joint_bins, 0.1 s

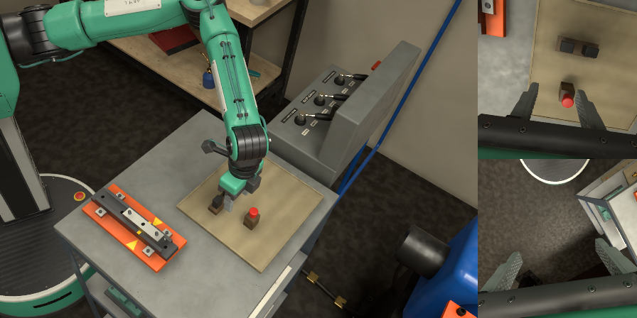R joints 99 28 -76 119 106 -101 94, 424 -55 262, 0 0 -100, 0 100 0, 110. L joints -50 117 34 86 109 -72 37, 583 548 124, 0 -1 -100, -43 90 -1, 55. Torso joints 631. Camera 1058 205 990, -52 36 -77, 45 88 11

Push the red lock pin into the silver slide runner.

128 128 128 128 128 128 128 255 125 129 129 120 131 127 121 128 128
